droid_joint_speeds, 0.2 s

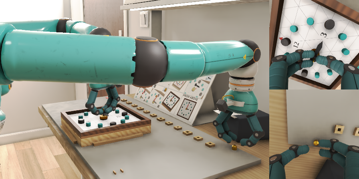R joints 101 50 -62 40 83 -90 -88, 683 -330 30, 0 1 -100, -17 99 1, 20, tips 0 -19 129, 12 18 131, -12 18 130. L joints 116 38 -79 104 -89 89 -68, 439 -7 60, 3 7 -100, -93 -35 -6, 4, tips 0 13 129, 12 -7 130, -12 -9 130. Torso joints 377. Base. Camera 121 -825 337, 45 86 -22, 88 -47 -1

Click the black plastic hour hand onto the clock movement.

[0.00, 0.00, 0.00, 0.00, 0.00, 0.00, 0.00, 0.85, 0.000, 0.000, 0.000, 0.000, 0.000, 0.000, 0.000, 0.000, 0.000, -0.04, -0.02, -0.03, -0.01, -0.05, -0.03, 0.00, 1.00, 0.000, 0.000, 0.000, 0.000, 0.000, 0.000, 0.000, 0.000, 0.000, 0.000, 0.000, 0.000, 0.00]
